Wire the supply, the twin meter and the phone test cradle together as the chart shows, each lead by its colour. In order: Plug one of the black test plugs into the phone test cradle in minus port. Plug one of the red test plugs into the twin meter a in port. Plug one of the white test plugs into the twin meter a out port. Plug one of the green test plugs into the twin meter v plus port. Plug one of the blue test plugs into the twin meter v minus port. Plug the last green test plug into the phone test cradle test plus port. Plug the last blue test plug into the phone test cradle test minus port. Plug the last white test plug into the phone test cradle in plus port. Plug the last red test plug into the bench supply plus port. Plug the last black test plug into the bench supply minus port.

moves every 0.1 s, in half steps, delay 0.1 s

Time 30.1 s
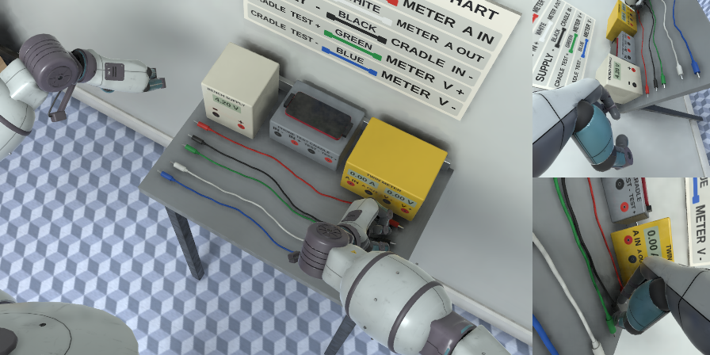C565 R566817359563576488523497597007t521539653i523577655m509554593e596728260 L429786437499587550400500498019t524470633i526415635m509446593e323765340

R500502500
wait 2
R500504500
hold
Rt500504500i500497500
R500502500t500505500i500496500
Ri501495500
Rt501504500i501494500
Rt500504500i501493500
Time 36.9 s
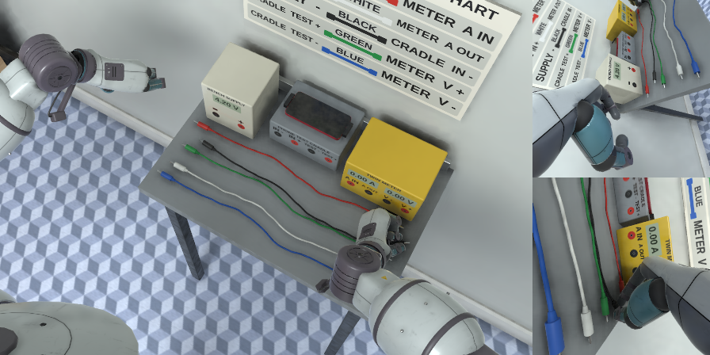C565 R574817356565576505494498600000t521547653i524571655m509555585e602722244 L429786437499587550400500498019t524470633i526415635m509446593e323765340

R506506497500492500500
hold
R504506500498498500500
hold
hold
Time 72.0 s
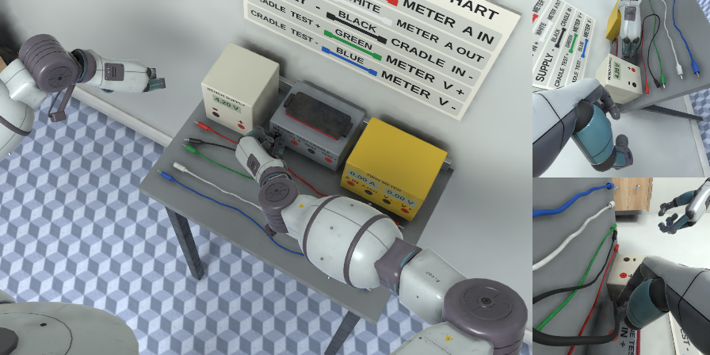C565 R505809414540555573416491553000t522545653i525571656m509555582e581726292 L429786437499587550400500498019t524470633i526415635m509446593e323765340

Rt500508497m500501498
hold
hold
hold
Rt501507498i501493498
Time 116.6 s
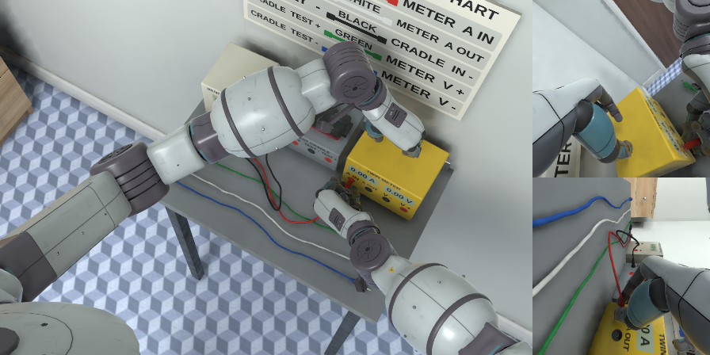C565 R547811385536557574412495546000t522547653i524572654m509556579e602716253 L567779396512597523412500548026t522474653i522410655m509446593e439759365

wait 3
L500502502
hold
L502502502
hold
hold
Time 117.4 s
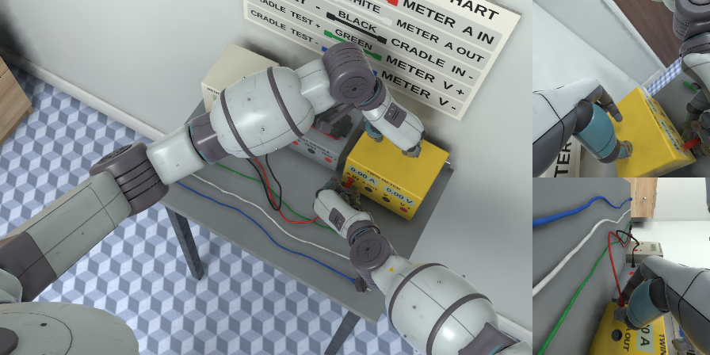C565 R547811385536557574412495547000t522547653i524572654m509556579e602717253 L567780397513597523412500548026t522474653i522410655m509446593e439759365

hold
L500504500
L500508500
L500510502
L500510502
L500512500
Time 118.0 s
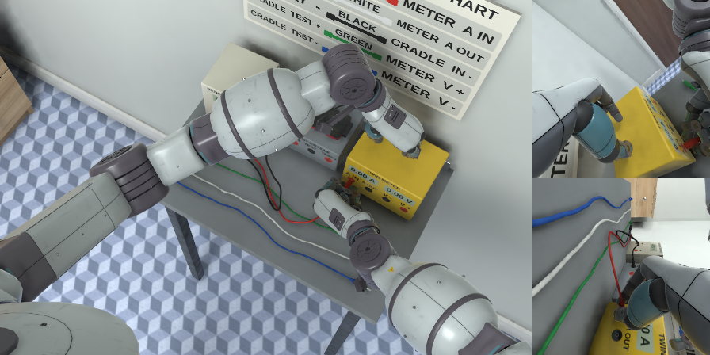C565 R547811385536557574412495547000t522547653i524572654m509556579e602717253 L567781397513597523412500548026t522474653i522410655m509446593e439760365

L502512500
L502512500
L502512500
L500512502
L500510502
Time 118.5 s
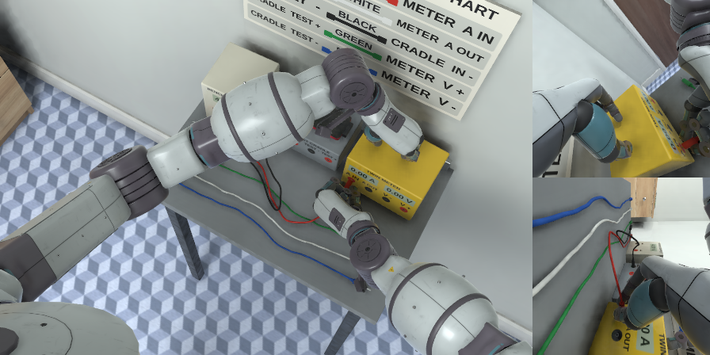C565 R547811385536557574412495547000t522547653i524572654m509556579e602717253 L567784397513597523412500548026t522474653i522410655m509446593e438761364

L500510502
L500512500
hold
R500502500500500500500 L500502502
hold
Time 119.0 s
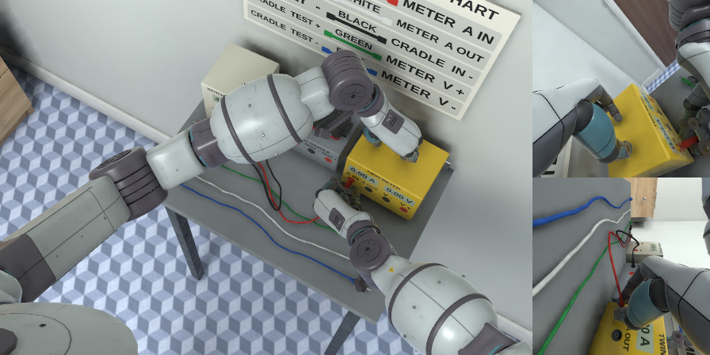C565 R546811385536557574412495547000t522547653i524572654m509556579e602717253 L567785397513597523412500548026t521474653i522410655m509446593e438761364

R502500502 Li500499500
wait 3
Lt500501500
L500506500
L500512500i499499500
L500516502
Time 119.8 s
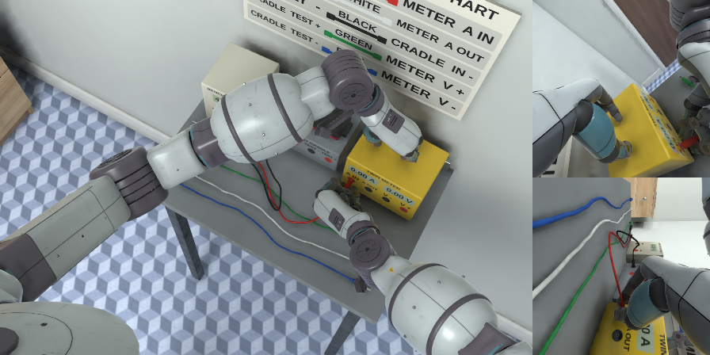C565 R546811385536557574412495547000t521547653i524572654m509556579e602717253 L567785397513597523412500548026t521474653i522410654m509446593e438761364

L500518502
L500520502t501501501
hold
L500522502
hold
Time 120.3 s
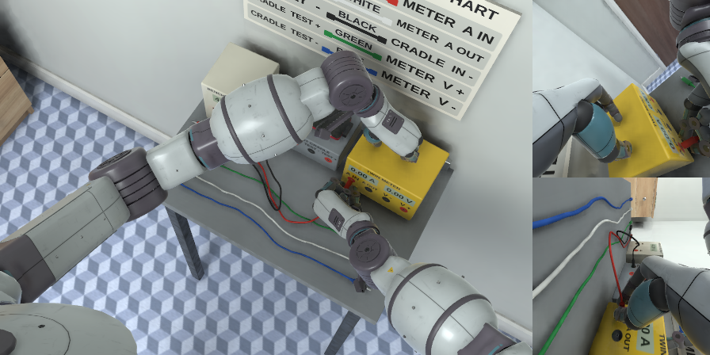C565 R546811385536557574412495547000t521547653i524572654m509556579e602717253 L567785397513596523412500548026t521474653i522410654m509446593e438761364

hold
Rt501509497i502490497 Lt502501500
Rt500502500i500498500 Li499499501
Rt500499500i500501500
hold
Rt500499499i500500499 Li499498501
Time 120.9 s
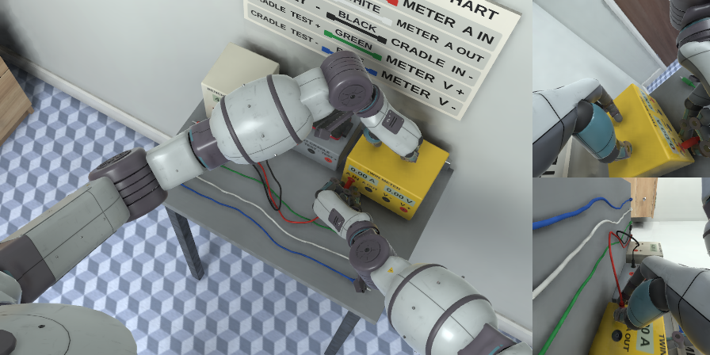C565 R546811384536556574412495547000t521545653i524574655m509556579e602717253 L567785397514596523412501548026t521474653i522411655m509446593e438761364

Rt500499500i500500499
Rt500498500i500502500
Lt503501501i500497500
R500500502500502500500i499501500 Li499497500
R498500500502506500500 Li499496500
R496500500504510498500m500500501
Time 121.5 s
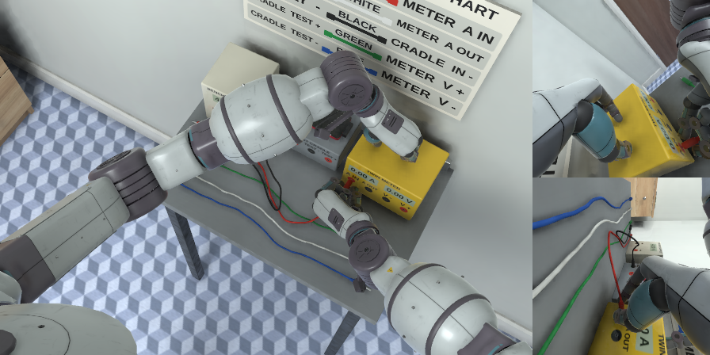C565 R546811384538556574413495548002t521543653i524576654m509556579e602717253 L567785397513596523412501548026t521474654i522411655m509446593e438761364

R496502498506510497500t500497500m500501504 Lt503501500
R498500500506508497500m500498508 Li499496500
Rm500498510
R500500502500502500500m500499507
Ri500500501m500501504 Lt504502501
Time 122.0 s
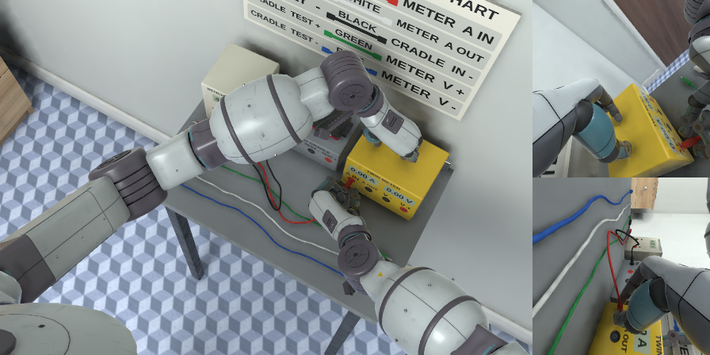C565 R545810384543553573415495553004t521540653i524576654m509554589e601718254 L567785397513596523412500548026t521474653i522410655m509446593e438761364

Rt500502501i500499501m500500504
Rt500504500i500496500
Ri501494500
Rt501505500i501494500 Lt504502500
Rt500501500i500500499
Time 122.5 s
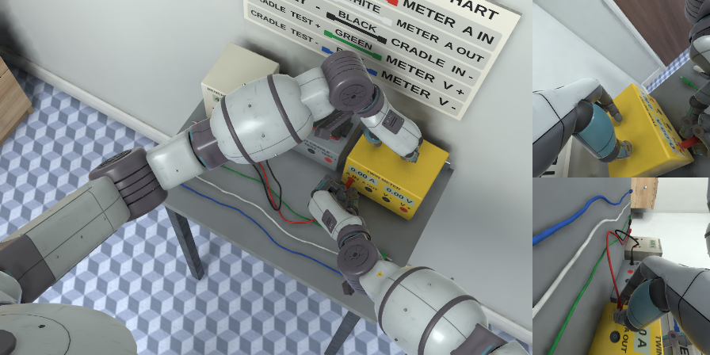C565 R545810384543553573416495553000t521543653i524573656m509554593e601718254 L567785397513596523412500548026t521474653i522410655m509446593e438761364

Rt501505498i501493497m500500499
Rt501512496i502487495m500500496
Rt502518494i503480493
Rm500500496
Ri503482494m500500496
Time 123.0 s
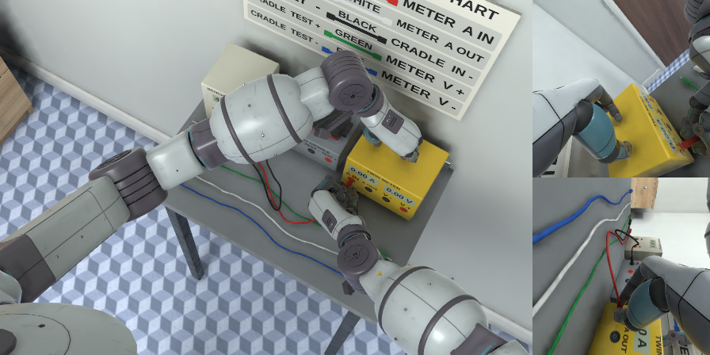C565 R545810384543553573416495553000t521545653i524571655m509554589e601718254 L567785397513596523412500548026t521474653i522410654m509446593e438761364

Rm500500496
Rm500500496
hold
Rm500500496 Lt504502501
Lt505502501
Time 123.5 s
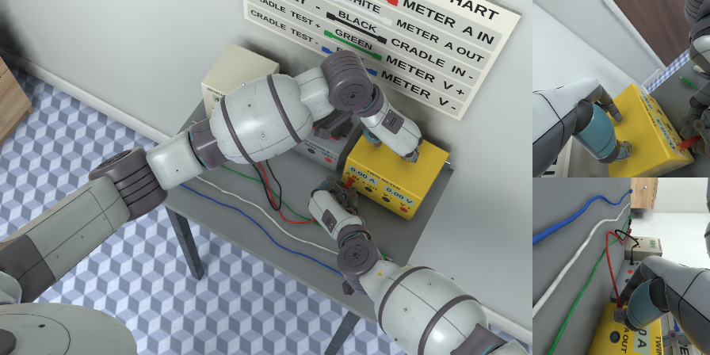C565 R545810384543553573416495553000t521545653i524571655m509554583e601718254 L567785397513596523412500548026t521474653i522410654m509446593e438761364

R504504504m500500496
R506504503
Rm500501498 Li499496501
hold
R504504504
hold
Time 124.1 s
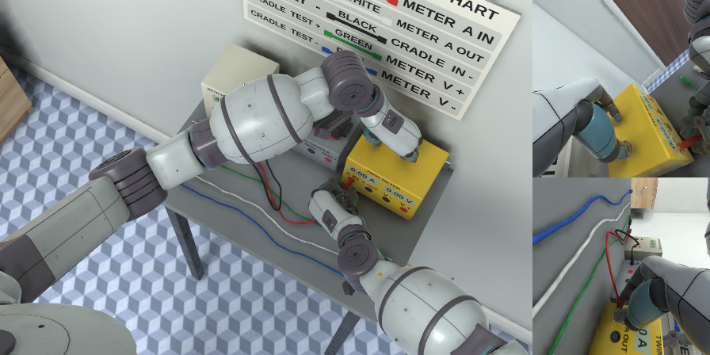C565 R545810384543553573415495553000t521545653i524571655m509555579e601718254 L567785397513596523413500549026t521474653i522410655m509446593e438761364

Lt505503501
R507504505
hold
R509502507
R509502509
hold
R509504511 Li499495500
L502524502
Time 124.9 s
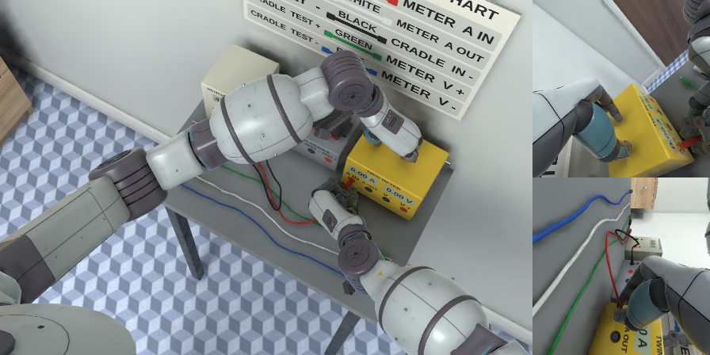C565 R545810384543553573415495553000t521545653i524571655m509555579e601718254 L567785397513596523413500548026t521474653i522410655m509446593e438761364

R511502513
R514502515
L500524502t506504500
R512504515
R511504513
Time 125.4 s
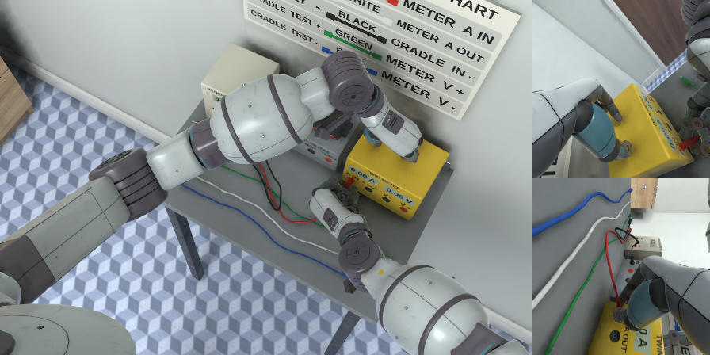C565 R546810385542553573415495553000t522545653i524571655m509555579e601718255 L567785397513596524412500548026t521474653i522410654m509446593e438761364

R511504513
R514504515 L500526502
Lt504503501i499496501
R516504517 Lt502497500i501503500m500500499
Lt501491499i501509499m500501496
R516504519 L502526502t501489498i501511498
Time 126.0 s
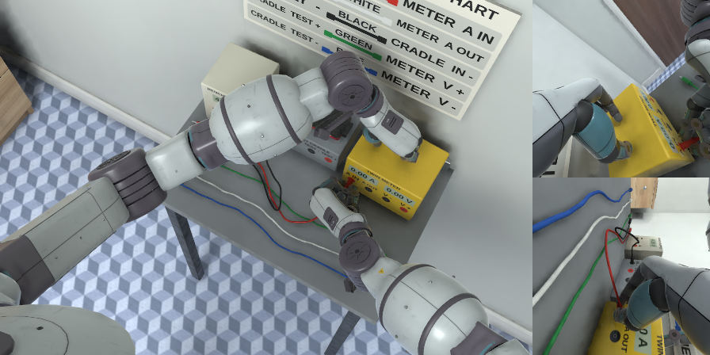C565 R546810385542554573415495553000t522545653i524571655m509555579e601718255 L567785397514596524412501548026t521474653i522410655m509446593e438761364

Lt501492499i501509499m500500496
Lt501497500i501505499m500500496
R516504517 Lt500502501i500502500m500500496
Lt501504501i500501500m500500496
R514504515 L498528504i500501500m500499498
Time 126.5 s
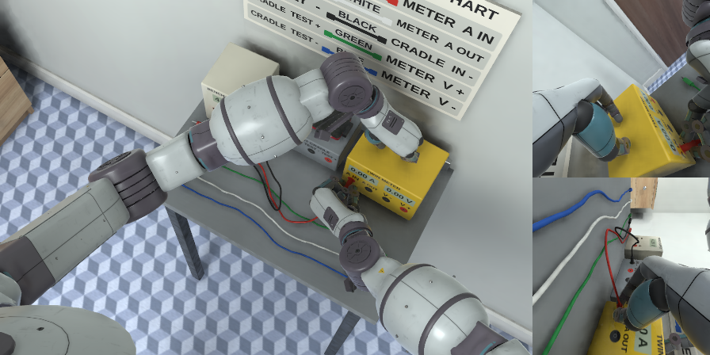C565 R546810385542554573415495553000t522545653i524571655m509555579e601718255 L568785396514596523412501548017t521467652i522412654m509446586e438762364

R511502511 Lt501506501i500500501m500499501
R511504507 Lm500500503
R509504505e500498500 Li500499500m500500503
R506504503 Lm500500503
R504504502 Lm500500503
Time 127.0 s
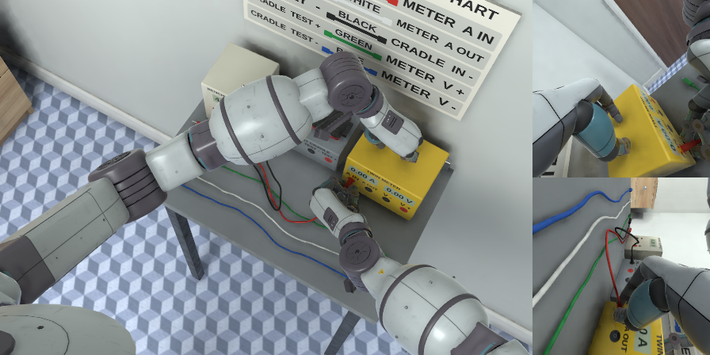C565 R546810385543553573415495553000t522545653i524571655m509555579e601718255 L568785396514596523412502548018t521467652i522412654m509446587e438762364

R504504500 L498526504
hold
Lm500500501
Lt501506501
Lm500500501
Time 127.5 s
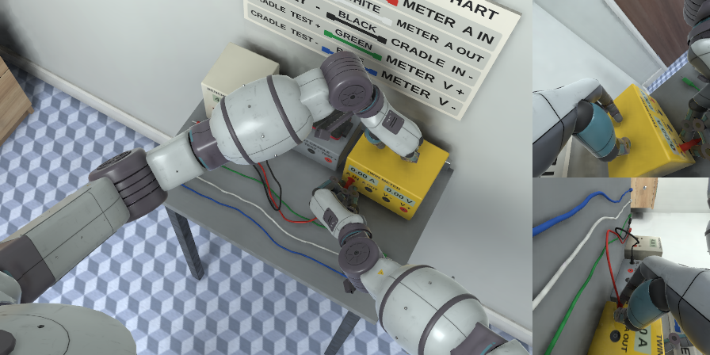C565 R546810385543553573415495553000t521545653i524571655m509555579e601718254 L568785396514596523412501548018t521467652i522412654m509446590e438761364

L498524504
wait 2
Rt502510497i502489496
Rt500502500i500498500
Rt500499500i500501500
hold
Rt500499499i500500499
Rt500499500
Rt500496500i499502499
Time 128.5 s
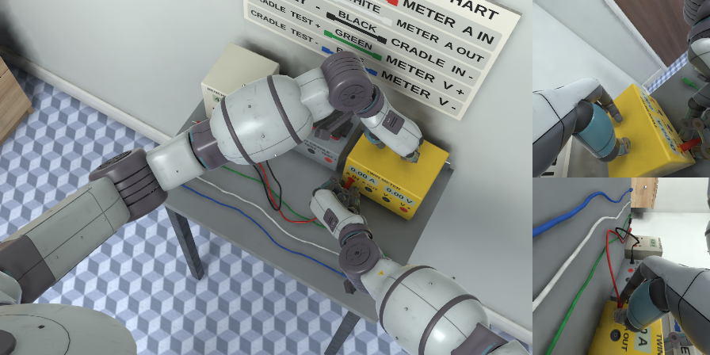C565 R546810385543553573416495553001t521543652i524574655m509555579e601718254 L568785396514596523412501548018t521467652i522412654m509446590e438761364

Rt500497500i499503499
hold
Ri500501500
Rm500499506
Rt501499501m500499505
Rm500499509
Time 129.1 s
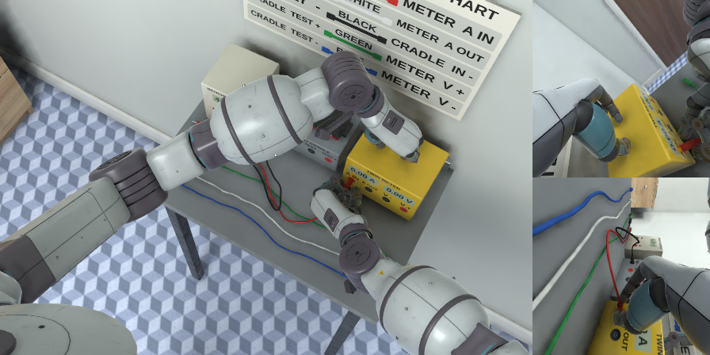C565 R546810385543553573416495553005t521541652i524577654m509554582e601718254 L568785396514596523412501548018t521468652i522412654m509446590e438761364

hold
Rm500501505
Rm500500503
Rm500500503
R500504504m500500503
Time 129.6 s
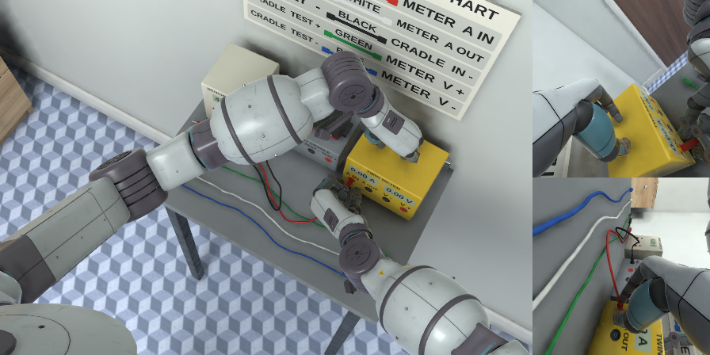C565 R546810385543553573416495553006t521540653i524577654m509554590e601718254 L568785396514596523412501548018t521468652i522412654m509446590e438761364

hold
hold
hold
R498486496
R493470491
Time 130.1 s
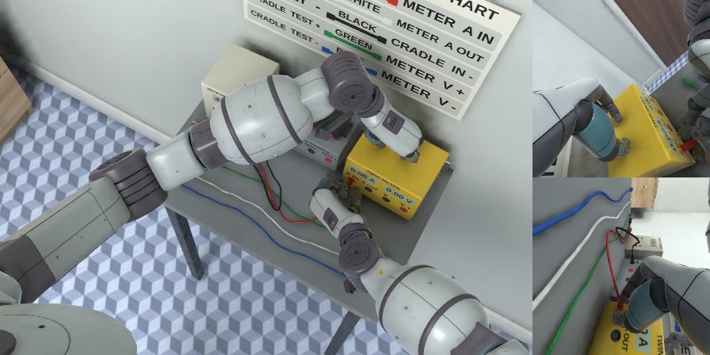C565 R546809384543553573416495553006t521540653i524577654m509554593e601717254 L568785396514596523412501548018t521468652i522412654m509446590e438761364

R490462485500504502500e508466495
R492462481498510502500
R495460474496514502500
R499458468494516503500
R505462465494518505500
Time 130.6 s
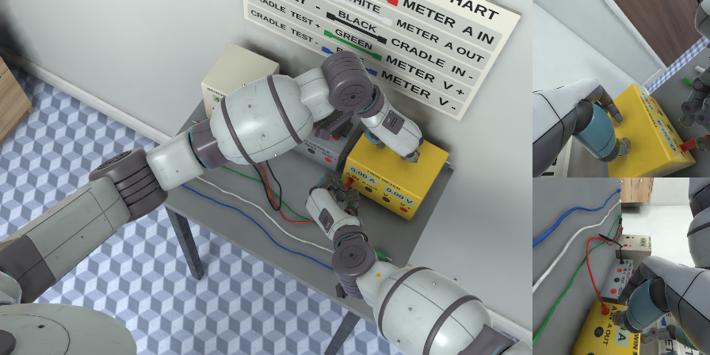C565 R544798377548555568421494561006t521540653i524577654m509554593e603708252 L568785396514596523412501548018t521468652i522412654m509446590e438761364

R505468467494520505500
R505484469496522502500
R507496473498524500500e500496504
R508504475498526500500
R508504477500526500500
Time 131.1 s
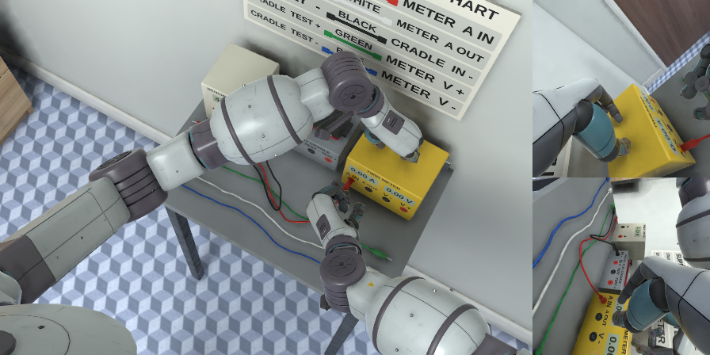C565 R546794368559558555435494576006t521540653i524577654m509554593e604705250 L568785396514596523412501548018t521468652i522412654m509446590e438761364

R510506477500528498500
R512506477500530498500
R512506479500530498500
R512508479500530498500e490520525
R514510481500532498500
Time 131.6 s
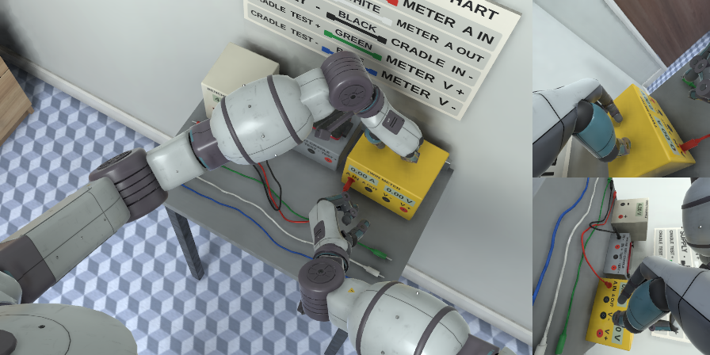C565 R550795361572558538457495590006t521540653i524577654m509554593e603710253 L568785396514596523412501548018t521468652i522412654m509446590e438761364

R514512481500532498500
R514514481500532498500
R514512483500532498500e487526533
R515512485500532498500
R513514487500532498500
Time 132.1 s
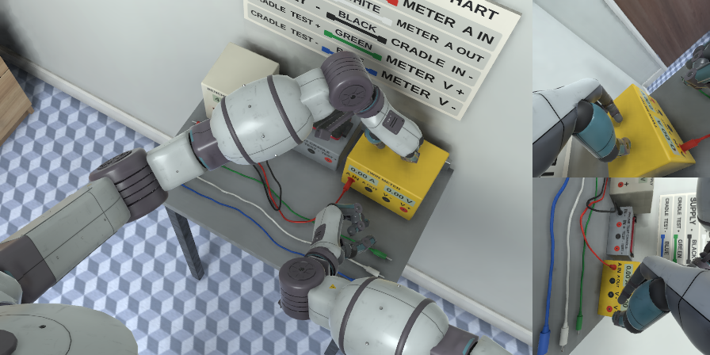C565 R554797354580557516484495599006t521540653i524577654m509554593e600717260 L568785396514596523412501548018t521468652i522412654m509446590e438762364

R513516487500532498500
R511516487500530498500
R507516487500528498500e481526530
R507514491500528496500
R505516491500528498500
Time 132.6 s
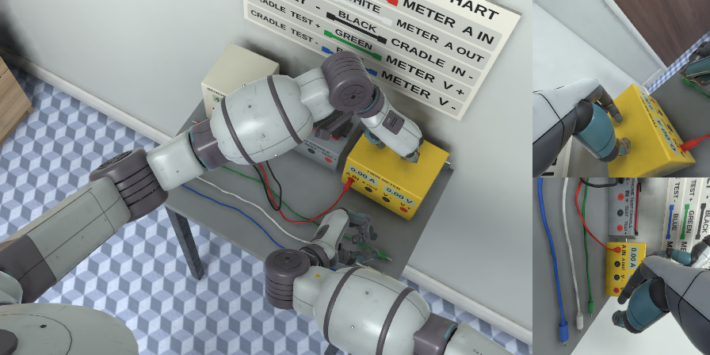C565 R556800348583556494511495599006t521540653i524577654m509554593e596724266 L568785396514596523412501548019t521468652i522412654m509446590e438762364

R505520491500526498500
R505522491500524496500
R503522492500522496500
R501528492498520498500e482524522
R502530496498520498500e482516526
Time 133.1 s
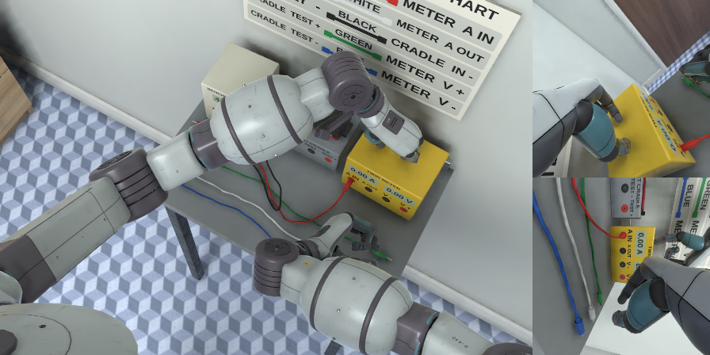C565 R557806345580555476532495594006t521540653i524577654m509554593e591732271 L568785396514596523412501548019t521468652i522412654m509446590e438762364

R498532496498518500500e481484552
R501530494500518498500e480446578
R504526496500518498500e476438585
R504524498498516498500e475450571
R502516500498512500500e484474542
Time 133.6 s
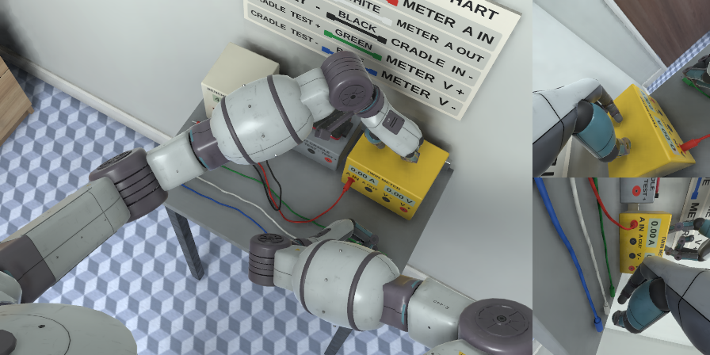C565 R557813342576553463547494588006t521540653i524577654m509554593e585723288 L568785396514596523412501548019t521468652i522412654m509446590e438761364

R502504502 L498526502
hold
hold
L496524504
R502506504
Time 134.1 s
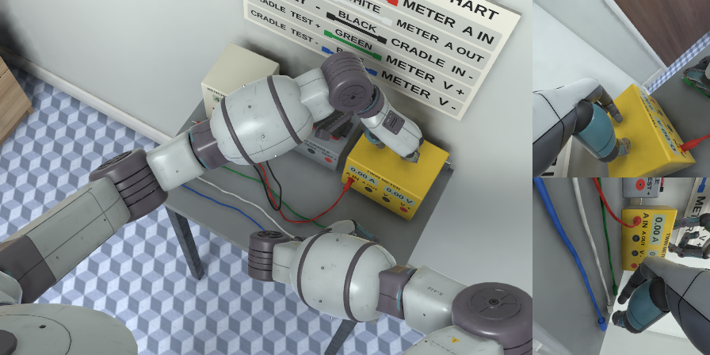C565 R557813342575553461549494587006t521540653i524577654m509554593e584722290 L568785396514596523412501548019t521468652i522412654m509446590e438762364

R502508504
R500510504500498500500
R500510504
R500510504
R500510504
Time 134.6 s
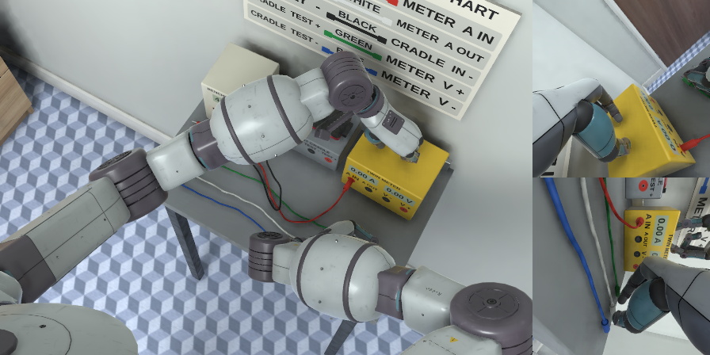C565 R557815342576553462548494587006t521540653i524577654m509554593e584723290 L568785396514596523412501548019t521468652i522412654m509446591e438762364

R500510504
R500510502
R502510502
R502510502
R502510502
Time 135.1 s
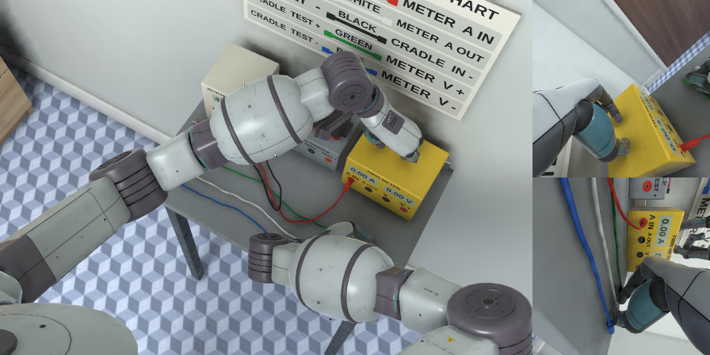C565 R557817342576553462548494587006t521540653i524577654m509554593e583724290 L568785396514596523412501548019t521468652i522412654m509446591e438762364

R500510502
R500512502
R500512500t502499500
R502502502i500500501
hold
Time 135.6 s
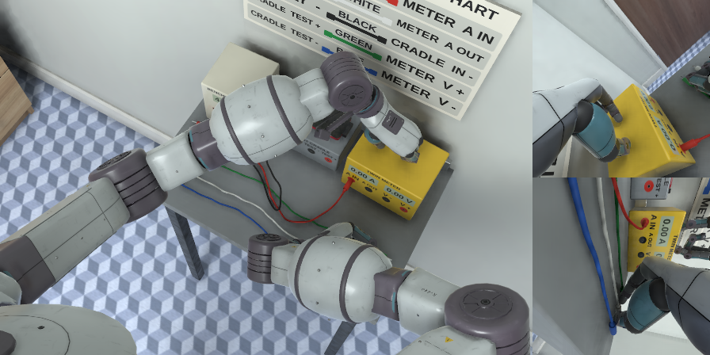C565 R557818342576553462548494587006t520540653i523577655m509554593e583725291 L568785396514596523412501548019t521468652i522412654m509446591e438762364

hold
Rt502500500
Rt503500500
Ri500500499
hold
L498526504
R502506502
Rt503500500
Rt502502500i500499500
R502506502t501504500i500497500
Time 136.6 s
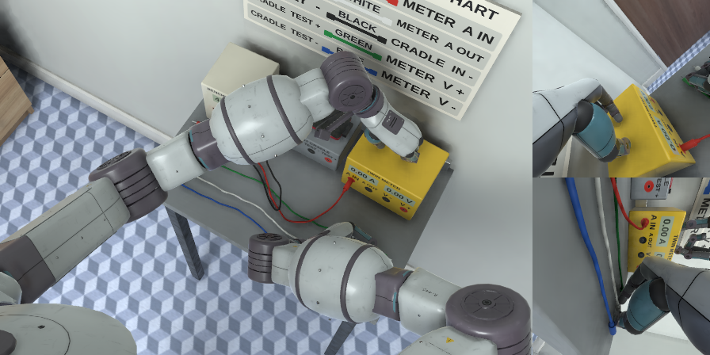C565 R557818342576553462548494587006t520539653i524577654m509554593e583725290 L568785396514596523412501548019t521468652i522412654m509446591e438762364

hold
Rt501505500i500496500
R502508500t501504500i501495500
Rt501504500i501495500
Rt501504500i501493500
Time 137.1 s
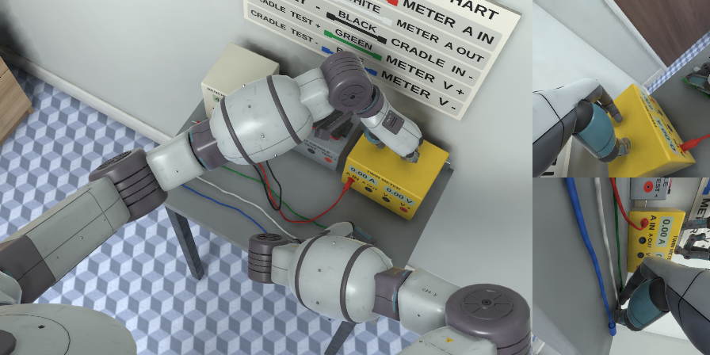C565 R557818343576553462548494587000t521545653i524575656m509554593e583725290 L568785396514596523412501548019t521468652i522412654m509446591e438762364

R502506500t501504500i501492499
Rt501501500i501495499
Rt501504498i501492497m500500498
Rt501507497i502490496m500499496
hold
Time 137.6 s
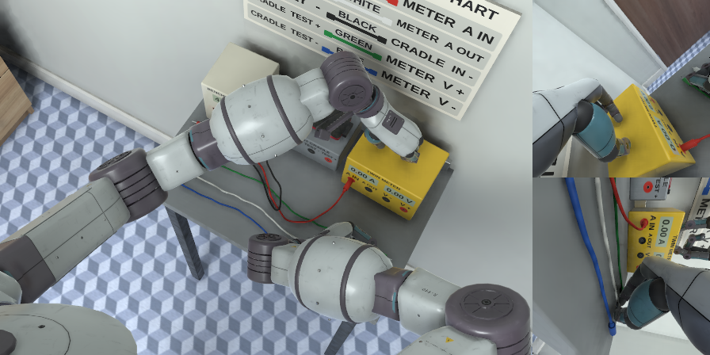C565 R557818343576553462548494587000t521546653i524573656m509554591e583725290 L568785396514596523412501548019t521468652i522412654m509446591e438762364

Ri502489497m500500496
R502502502m500500496
R502498502t501506499m500500496
R502494500i501491498m500500496
R502490500t501505499i501495499m500500496
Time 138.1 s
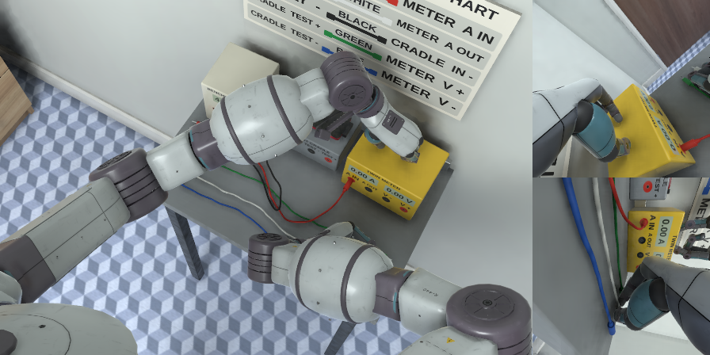C565 R557817342576553462548494587000t521545653i524571655m509554584e584724290 L568785396514596523412501548019t521468652i522412654m509446591e438762364

R502492502t501505499i500496499m500501498
R500496504m500501500
Rm500500502
Rm500500502
hold
R502498502498498500500 L498524504
